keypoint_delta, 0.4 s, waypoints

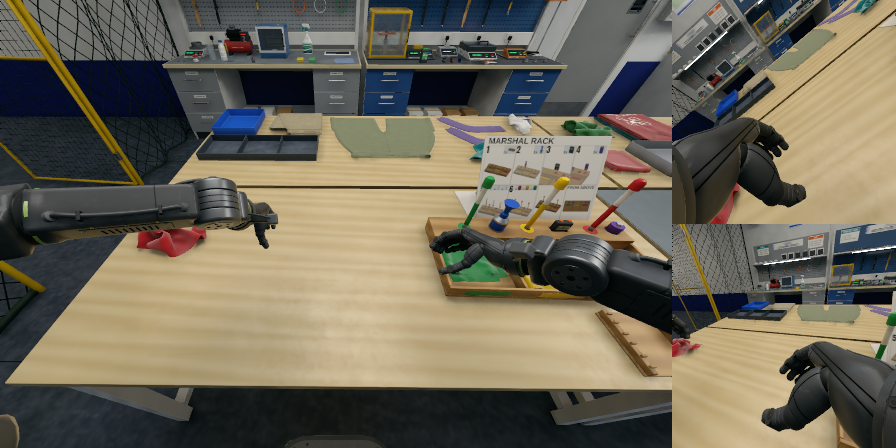R 212 404 306, -71 71 1, 1 -1 100, 48, tips 13 9 104, 18 70 105, 3 70 105, -11 70 102, -23 72 92. L -159 427 390, 9 100 -1, 0 -1 -100, 47, tips 12 -10 105, 18 -69 105, 3 -69 105, -11 -70 102, -23 -71 92. Base. Head 0 45. Camera 637, 0 71 71, 100 0 0

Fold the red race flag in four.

R500500501t500500500i500500500m500500500r500500500l500500500 L500500501t500500500i500500500m500500500r500500500l500500500 B502625500
